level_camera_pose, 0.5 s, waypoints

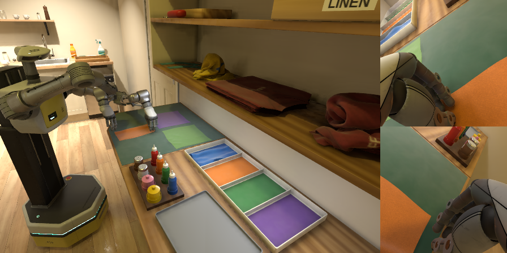R -484 629 1183, 0 100 -1, 56 0 -83, 6, tips 17 39 134, 25 62 135, 7 62 136, -11 43 72. L -260 681 1279, 0 100 0, -61 0 79, 6, tips 17 -39 134, 26 -62 136, 6 -62 135, -11 -44 71. Base. Camera 699, 1 46 89, 100 -2 0
R379657546500600499556500417006t500500500i500500500m500500500r500500500 L435670570500600500439500579006t500500500i500500500m500500500r500500500 B500500500

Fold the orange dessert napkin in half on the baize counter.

Rm500500499 L433671571500600500439500579006
